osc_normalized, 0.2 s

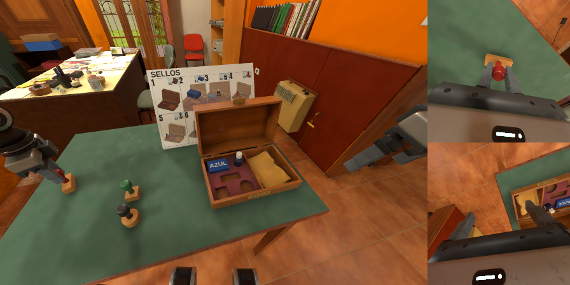R 314 -330 201, 20 4 -98, -18 98 0, 110. L 361 479 58, 0 0 -100, 77 63 0, 26. Base. Camera 123 2 427, 73 1 -68, 2 -100 0

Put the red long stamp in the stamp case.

[0.000, 0.000, 0.000, 0.000, 0.000, 0.000, -1.00, 0.001, -0.018, 0.080, 0.000, 0.000, 0.000, 0.61, 0.000, 0.000, 0.000]
